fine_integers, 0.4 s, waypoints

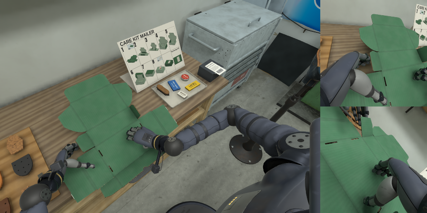R 533 -24 846, 45 -1 -89, 82 40 41, 70, tips 13 3 124, 21 87 126, 4 89 125, -13 91 122, -27 93 108. L 598 181 913, -4 -73 -68, -100 6 0, 96, tips 15 12 123, 21 -105 124, 4 -106 126, -13 -107 122, -28 -101 104. Base. Camera 205 178 1578, 44 -46 -78, -69 -72 4
53278,-2430,84558,14921,22788,3427,7023,1252,272,12415,2052,8709,12562,362,8882,12476,-1259,9139,12150,-2740,9268,10793,59772,18133,91258,16679,-17833,7362,9600,1477,1208,12303,2068,-10542,12400,357,-10628,12555,-1265,-10674,12187,-2753,-10107,10399,0,0,0

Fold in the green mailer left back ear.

53937,-2763,83165,14903,22814,3351,6974,1552,472,12515,2056,8934,12594,365,9015,12583,-1262,9123,12150,-2697,9297,10782,58231,12725,92534,17983,-19229,5711,9545,1489,1157,12307,2162,-10489,12438,363,-10538,12481,-1256,-10601,12191,-2851,-10430,10248,14,-1,-9
